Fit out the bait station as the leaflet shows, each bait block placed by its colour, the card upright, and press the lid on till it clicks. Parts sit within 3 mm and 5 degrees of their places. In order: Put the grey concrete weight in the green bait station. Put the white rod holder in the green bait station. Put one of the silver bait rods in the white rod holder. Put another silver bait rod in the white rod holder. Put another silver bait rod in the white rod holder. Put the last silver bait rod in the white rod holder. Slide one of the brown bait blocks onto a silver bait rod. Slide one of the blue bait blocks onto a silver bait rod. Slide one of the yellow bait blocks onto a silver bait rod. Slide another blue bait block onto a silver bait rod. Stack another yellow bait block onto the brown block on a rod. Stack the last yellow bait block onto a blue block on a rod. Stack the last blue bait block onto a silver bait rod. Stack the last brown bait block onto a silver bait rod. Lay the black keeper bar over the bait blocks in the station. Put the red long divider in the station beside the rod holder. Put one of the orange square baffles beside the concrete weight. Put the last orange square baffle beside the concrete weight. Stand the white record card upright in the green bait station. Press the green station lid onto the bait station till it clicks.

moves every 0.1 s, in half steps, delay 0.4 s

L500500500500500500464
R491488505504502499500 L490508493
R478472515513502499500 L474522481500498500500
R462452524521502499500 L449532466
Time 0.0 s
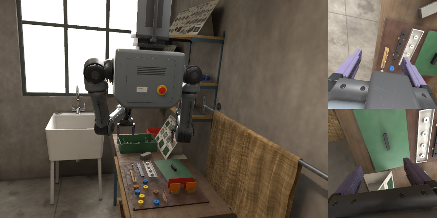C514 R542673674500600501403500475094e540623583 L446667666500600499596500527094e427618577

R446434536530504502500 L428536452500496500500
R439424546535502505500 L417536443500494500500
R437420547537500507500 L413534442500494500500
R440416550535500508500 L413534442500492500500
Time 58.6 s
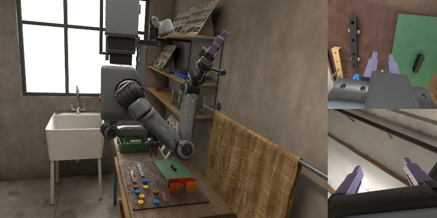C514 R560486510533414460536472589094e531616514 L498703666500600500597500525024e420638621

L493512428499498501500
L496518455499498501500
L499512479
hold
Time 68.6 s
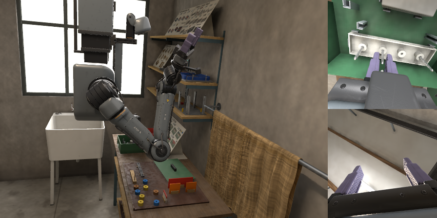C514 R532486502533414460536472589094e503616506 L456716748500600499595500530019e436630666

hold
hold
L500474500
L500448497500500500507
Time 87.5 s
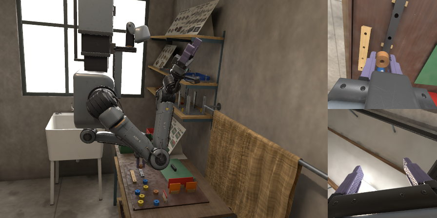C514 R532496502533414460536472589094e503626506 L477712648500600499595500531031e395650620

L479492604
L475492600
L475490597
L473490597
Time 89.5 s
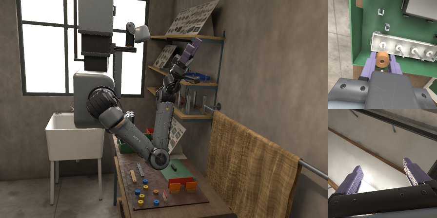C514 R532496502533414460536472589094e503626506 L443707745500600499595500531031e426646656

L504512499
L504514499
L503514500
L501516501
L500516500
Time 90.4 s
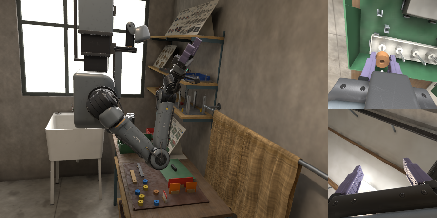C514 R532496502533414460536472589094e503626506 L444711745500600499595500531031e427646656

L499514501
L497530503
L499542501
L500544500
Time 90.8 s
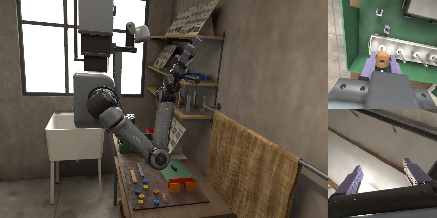C514 R532496502533414460536472589094e503626506 L444712745500600499595500531031e427646656

L500536500
L499524501500500500515
L499512501500500500509
hold
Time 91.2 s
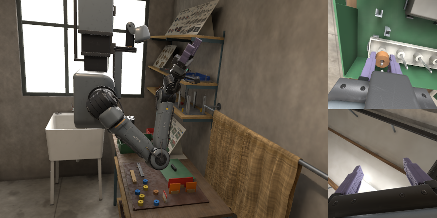C514 R532496502533414460536472589094e503626506 L443719745500600499595500531031e429645658

hold
hold
hold
hold
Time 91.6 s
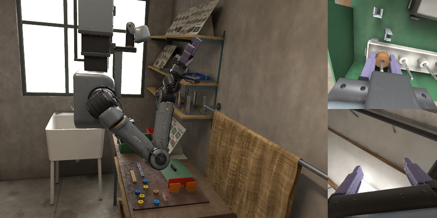C514 R532496502533414460536472589094e503626506 L443723745500600499595500531031e430645659

hold
hold
hold
L501476501
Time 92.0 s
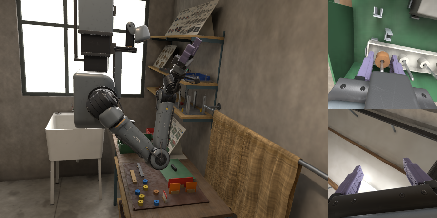C514 R532496502533414460536472589094e503626506 L443724745500600499595500531040e430645658

L501448501500500500508
L506424495
L515414478
L533438450500500500500
L547474424
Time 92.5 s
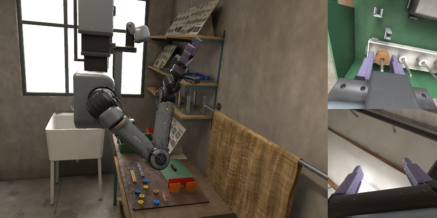C514 R532496502533414460536472589094e503626506 L443718745500600499595500531040e429645657

L553496407
L550504404
L546510405
L544514404
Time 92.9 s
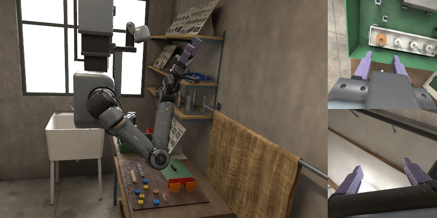C514 R532496502533414460536472589094e503626506 L450705735500600500595500531048e424649648

L545514401
L545514401
L542512404
L540508405
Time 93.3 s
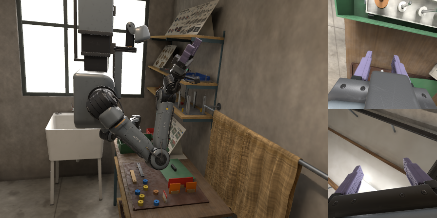C514 R532496502533414460536472589094e503626506 L460706714500600500595500531048e419652635

L537508405
L533508404
L532508402
L529506399
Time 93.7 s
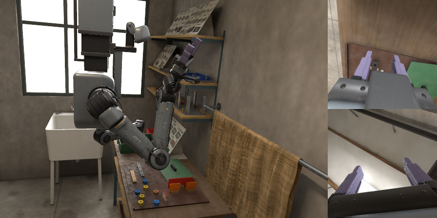C514 R532496502533414460536472589094e503626506 L470709692500600500595500531048e412653625

L528506400
L526506399
L528508398
L526510396499502499500
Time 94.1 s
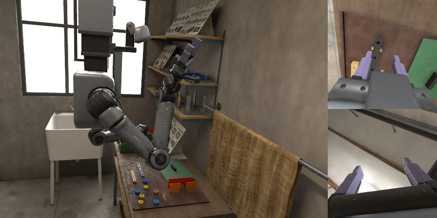C514 R532496502533414460536472589094e503626506 L477710670500600500595500531048e404652621

L523510396
L521508396
L518510399
L516514406
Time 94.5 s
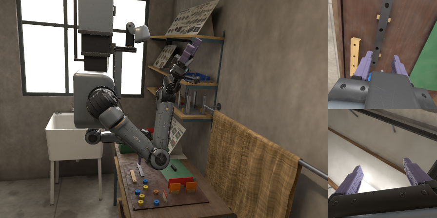C514 R532496502533414460536472589094e503626506 L482712648500600500595500530048e399651624

L513518425
L507520452
L504512477
hold
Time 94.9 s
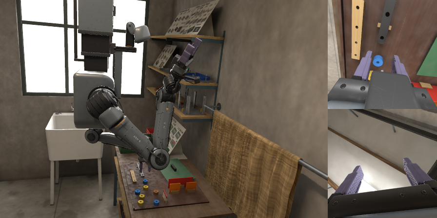C514 R532496502533414460536472589094e503626506 L486715625500600500595500530048e401651628

hold
L500500500
L500504500
L500522503
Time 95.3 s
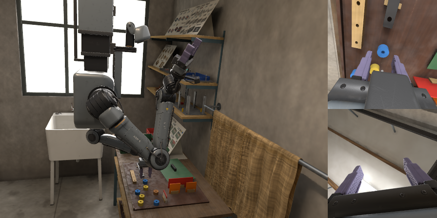C514 R532496502533414460536472589094e503626506 L487717619500600499595500530048e403652626

L501540504
L501544501e501500460
L501540501e502500470
L500524503500500500500
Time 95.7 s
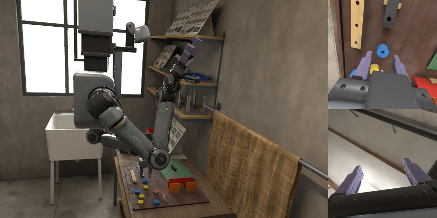C514 R532496502533414460536472589094e503626506 L487719619500600499595500530048e402652623

hold
L500500500
L500500500500500500460
L499500499500500500460
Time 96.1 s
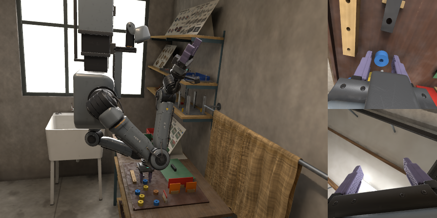C514 R532496502533414460536472589094e503626506 L488728620500600499595500530048e403652616

L500500500500500500460
hold
L500500500500500500466
hold
hold
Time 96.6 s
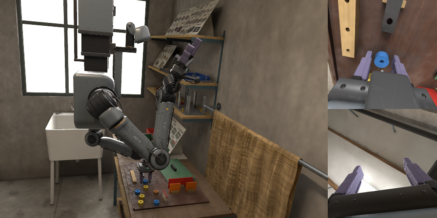C514 R532496502533414460536472589094e503626506 L488728619500600499595500530034e403652616

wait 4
L501476504
L500454514
L497450549
L491458582
L487470600
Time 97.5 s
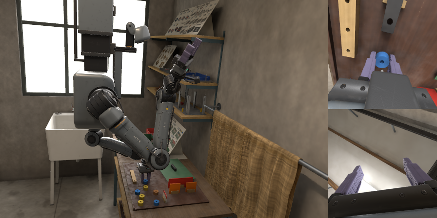C514 R532496502533414460536472589094e503626506 L487727619500600499595500530031e403652617

L482482604
L481486605
L481484605
L485486607
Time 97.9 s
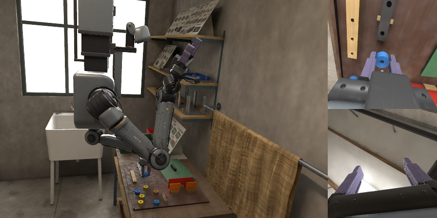C514 R532496502533414460536472589094e503626506 L486717632500600499595500530031e400652622

L486490608
L485490607
L485486604
L484484606
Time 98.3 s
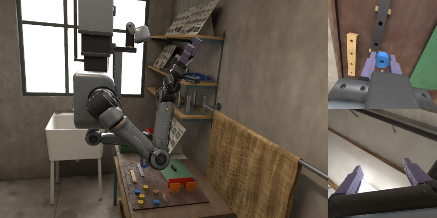C514 R532496502533414460536472589094e503626506 L482713656500600498595500530031e403652619

L483486608
L485486607
L488486607
L485486607
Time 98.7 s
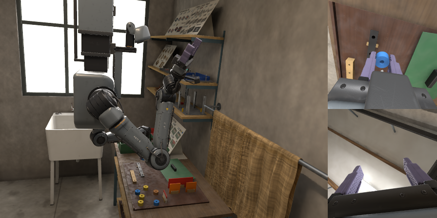C514 R532496502533414460536472589094e503626506 L480711676500600498595500530031e410653621

L482486607
L482484607
L482484607
L484484606
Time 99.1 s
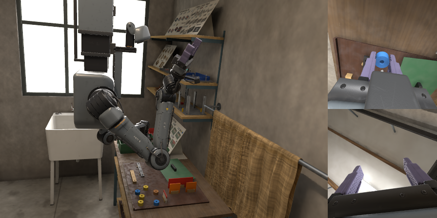C514 R532496502533414460536472589094e503626506 L476708703500600498595500530031e423653634

L485488604
L485490604
L485494599
L489504576
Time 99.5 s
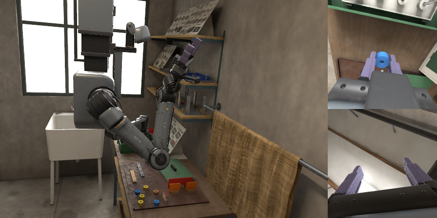C514 R532496502533414460536472589094e503626506 L472705727500600498595500530031e431648650

L493514551
L496512523
hold
hold
